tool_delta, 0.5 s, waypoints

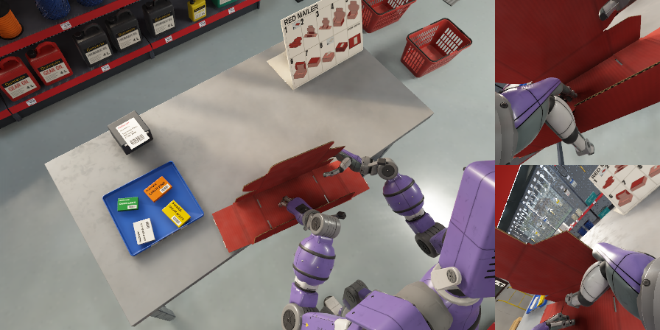R 325 1110 538, -90 17 -41, -40 9 91, 52, tips 15 13 124, 21 81 125, 4 80 125, -12 82 122. L 247 1218 393, -1 100 0, 55 0 -84, 96, tips 15 8 123, 21 -106 124, 4 -106 125, -13 -107 122. Base. Camera 1235, 5 90 43, 100 -6 0

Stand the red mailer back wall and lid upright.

R500498501501499500499t500500500i499499500m499499500r499495499 L500504510494501503500t501500500i500500500m503507502r500500500 B500500500
